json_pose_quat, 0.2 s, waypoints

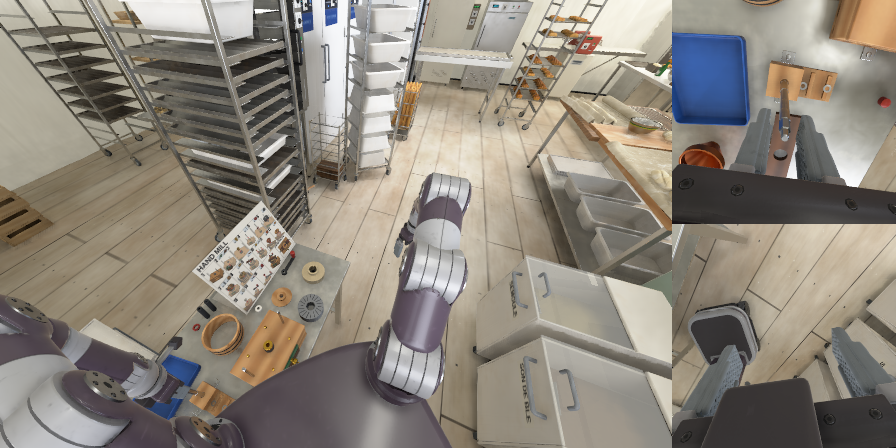R 398 -503 257, 0 0 -100, 0 -100 0, 94. L 275 345 188, 0 0 -100, -72 -70 0, 28. Base. Camera 16 -32 975, 63 -27 -73, -39 -92 0
{"right": {"position": [0.398, -0.503, 0.257], "rotation": [0.001, -1.000, 0.000, 0.001], "gripper": 0.094}, "left": {"position": [0.275, 0.345, 0.188], "rotation": [0.000, -0.922, 0.388, 0.001], "gripper": 0.028}, "base": [0.000, 0.000, 0.000]}

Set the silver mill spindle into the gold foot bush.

{"left": {"gripper": 0.000}}
